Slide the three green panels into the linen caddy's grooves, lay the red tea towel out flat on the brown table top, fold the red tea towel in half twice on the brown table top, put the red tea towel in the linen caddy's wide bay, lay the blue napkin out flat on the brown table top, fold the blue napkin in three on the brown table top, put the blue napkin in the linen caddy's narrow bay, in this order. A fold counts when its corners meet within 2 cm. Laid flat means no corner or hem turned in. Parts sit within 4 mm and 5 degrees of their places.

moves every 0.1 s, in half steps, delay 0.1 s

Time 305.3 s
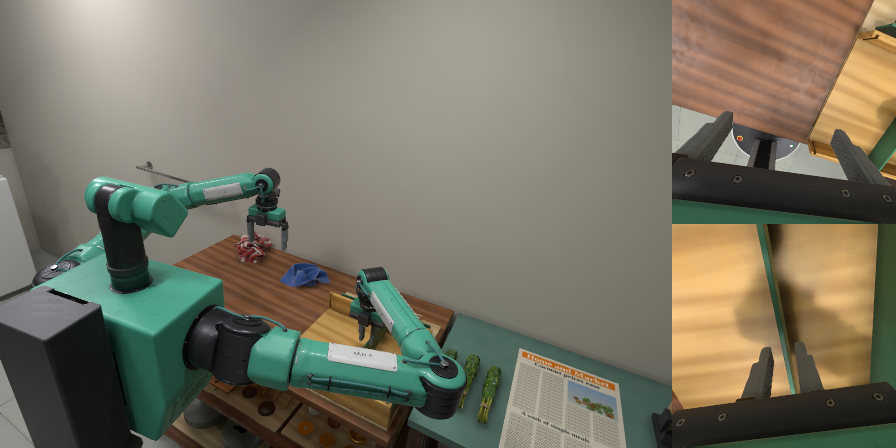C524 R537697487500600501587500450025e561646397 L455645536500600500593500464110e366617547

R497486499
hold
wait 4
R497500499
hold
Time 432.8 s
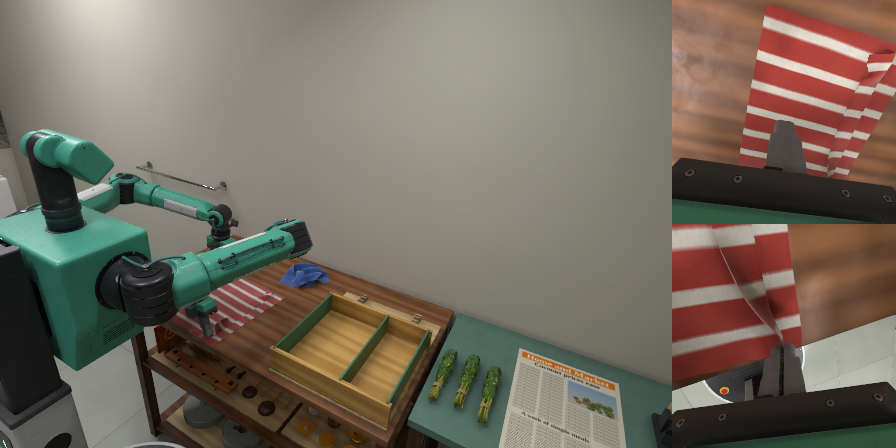C524 R408717508519597487581477447002e479622500 L405694575500600500586500450000e315622590

R502502496519500526500
R504502495519500526500
R503502494517500525500
R502502495517500525500
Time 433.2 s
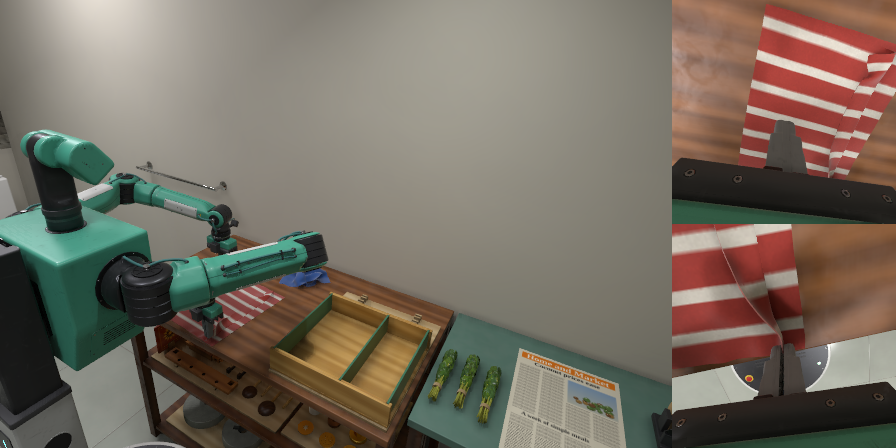C524 R409718508499600501584501445002e491624486 L405693575500600500586500450000e315622590

R502502495518500527500
R502502495518500527500
R502504495518500527500
R502504496519500526500
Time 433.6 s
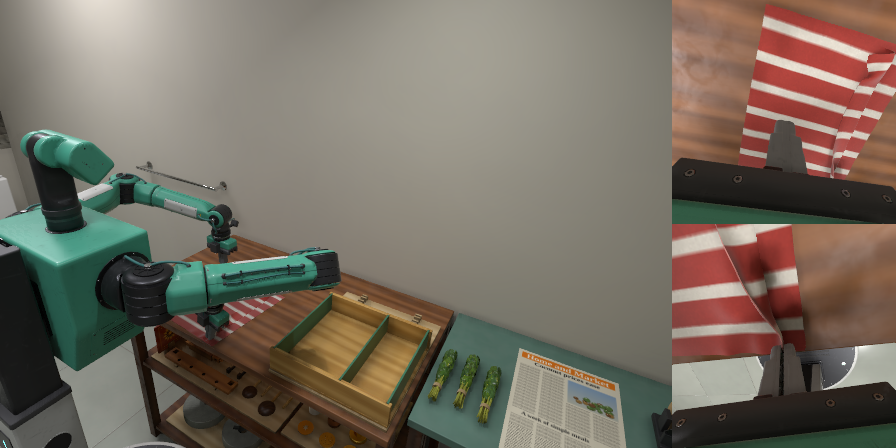C524 R410718507480597513581523447002e500628469 L405693575500600500586500450000e315622590

R502504496519500526500
R502502496517500525500
R502502495516500523500
R501502497514500520500
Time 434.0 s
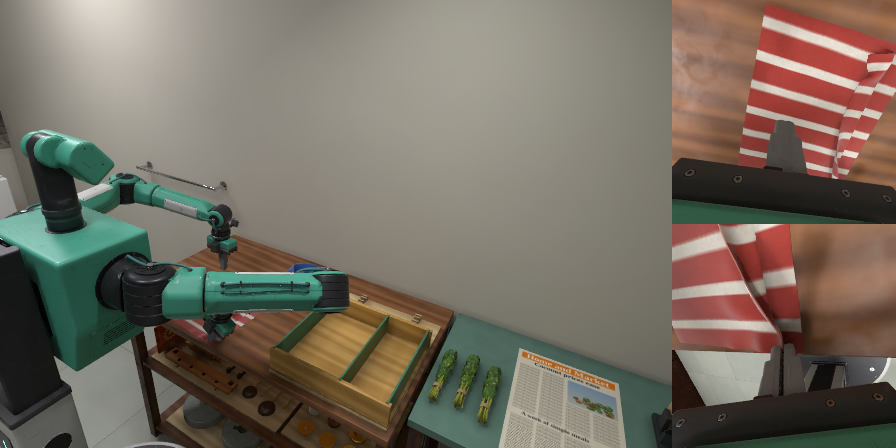C524 R411719506462589525575545451002e505632451 L405693575500600500586500450000e315622590

R499502498511500515500
R499500498506500510500
hold
hold
